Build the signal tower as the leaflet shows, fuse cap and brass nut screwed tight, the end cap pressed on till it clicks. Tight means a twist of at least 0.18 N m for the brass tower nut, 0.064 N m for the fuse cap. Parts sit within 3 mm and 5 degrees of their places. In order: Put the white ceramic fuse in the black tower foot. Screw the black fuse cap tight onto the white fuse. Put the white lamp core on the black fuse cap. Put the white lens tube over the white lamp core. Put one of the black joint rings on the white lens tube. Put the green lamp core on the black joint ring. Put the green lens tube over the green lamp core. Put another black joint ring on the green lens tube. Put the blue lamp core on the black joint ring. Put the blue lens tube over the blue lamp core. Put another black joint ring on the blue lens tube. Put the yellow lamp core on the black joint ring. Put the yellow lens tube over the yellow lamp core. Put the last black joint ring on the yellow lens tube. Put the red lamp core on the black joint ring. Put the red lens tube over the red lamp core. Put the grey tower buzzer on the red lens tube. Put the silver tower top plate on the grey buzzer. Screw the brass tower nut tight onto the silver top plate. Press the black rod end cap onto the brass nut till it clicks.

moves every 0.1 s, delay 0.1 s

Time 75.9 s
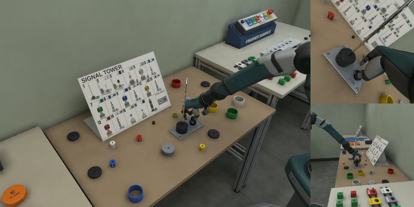C537 R543696478503600503421500561013t519528623i515569625m506543574e616583418

R506501506
R502500502501499499500
hold
hold
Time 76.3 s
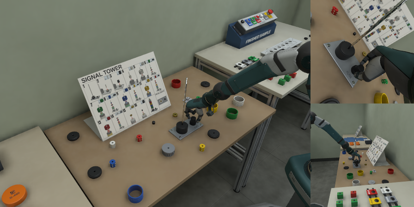C537 R546696480506599508417501556017t515524624i515569625m506543574e617583418

Rt500506500i500496500
hold
Ri500496500
Rt499500500i500496500
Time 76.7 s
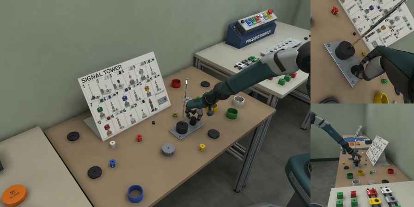C537 R546696480506599508418501557012t515528625i515566625m506543574e617583419

R500500500500501500500t500501500i500499500
R500500501497505502500t501508498i501494498m500500499
R501500501494511505500t502515496i502487496m500500497
R501500501493513506500t502519494i502483495
R501500502493513506500i502484495m500500497
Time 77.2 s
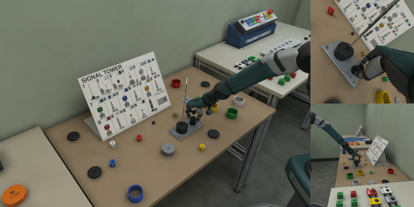C537 R546696480503600503422500563010t515529624i516564625m506543573e617583419

R501500502494513506500t503519494i502484495m500500497
R501500502494513507500t504519494m500500497
R502500502494513507500t505519494m500500497
R502500502494513507500
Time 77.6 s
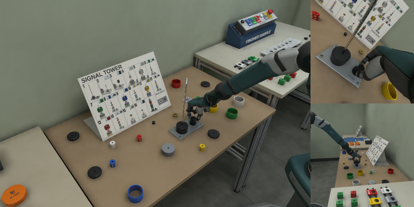C537 R546696480493600494436500577009t512530624i516563625m506544569e618583419

R502501501495512508500t507519494m500500497
R502500501496511508500
R502500501497507505500m500500497
hold
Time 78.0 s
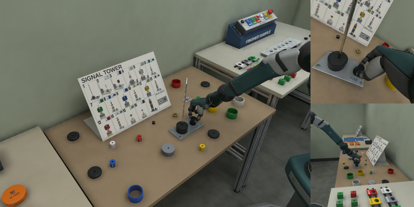C537 R546696480480597489451500587008t511530624i516564625m506544566e619583419

Rt509518495m500501498
hold
hold
hold
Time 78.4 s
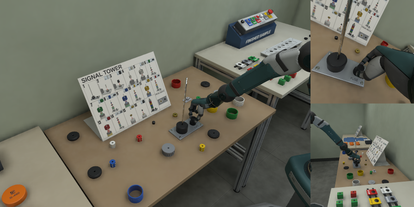C537 R546696480479597488453500588009t512530624i516564625m506544564e619582419

Rt504509498i500492498
Rt499500500i500499500
Rt499498500i500502500
Rt500496500i500504500
Rt501491500i500509500m500500502
R500500501500500500500t503491500i500509500m500499506
Rt503494500i500505500m500498507
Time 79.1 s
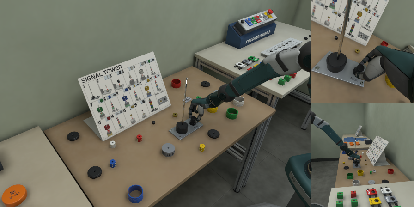C537 R546696480479597488453500588016t512526624i516569625m506545564e619582419

R500500500t502498500m500499507
Ri499499500m500500505
hold
hold
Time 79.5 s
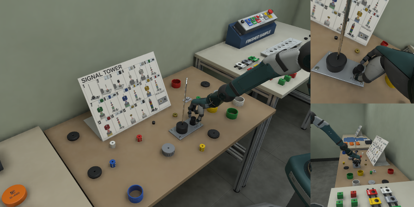C537 R546696480479597488453500588024t515520624i516574625m506543572e619583419

hold
R500499500m500500501
R501498500
R501498501
R501497501
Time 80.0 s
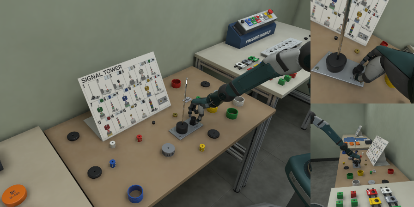C537 R547695480479597488453500588024t515520624i515573625m506543574e619582419

R502491500
R503485498501499500500
R503480492503496499500
R502479485505492498500
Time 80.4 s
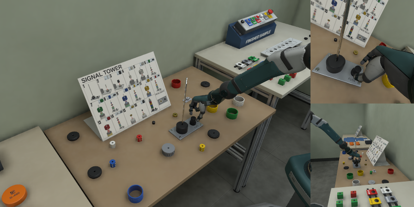C537 R548689479479597490451499587024t515520624i515573625m506543574e622580415

R500481478506489498500
R497485474508487498500
R494489472509485498500
R491493471509484497500
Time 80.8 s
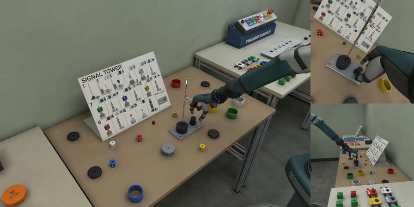C537 R547683470483599497437492578024t515520624i515573625m506543574e627576409

R489497471509484498500
R486500472509485498500
R482501474509485498500
R479503475509484499500
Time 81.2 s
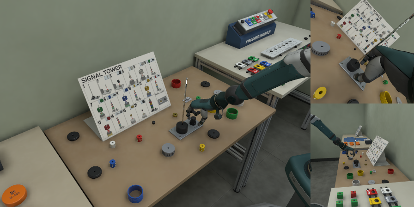C537 R542682458486599509419484556024t515520624i515573625m506543574e628575404

R475504476509484499500
R472504479509485499500
R467505481509485498500
R462506483510485498500
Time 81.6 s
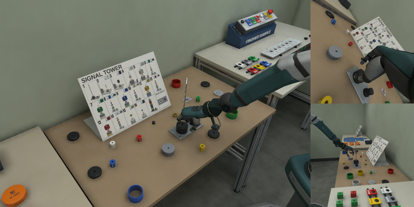C537 R532683451486597518409480536024t515520624i515573625m506543574e624576404

R458505485510485498500
R455504486510485498500
R452504487510485498500
R449505488510485498500
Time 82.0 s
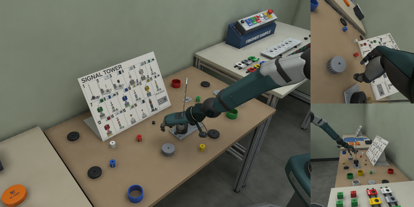C537 R513686446484594529403480511024t515520624i515573625m506543574e613581405

R448505489510486497500
R447504489510486497500
R446502489510486497500
R446501489510486497500
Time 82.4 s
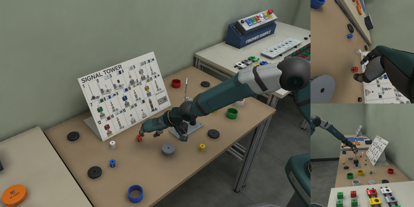C537 R490687442482590540402486487024t515520624i515573625m506543574e599590406

R447502490510487497500
R448503490509488497500
R454503492507490497500
R462501494506492497500
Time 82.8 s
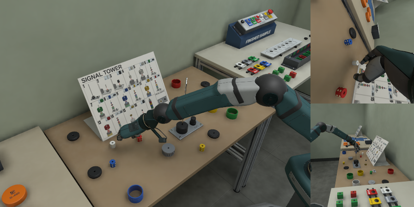C537 R468688439479585548405495468024t515520624i515573625m506543574e585604406

R471500495505493498500
R478500495504495499500
R488500497502497500500
hold
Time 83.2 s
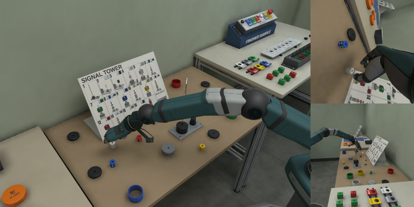C537 R456688437477582552409501459024t515520624i515573625m506543574e576617405

hold
hold
R497508503t500501500
R496516506500501500500
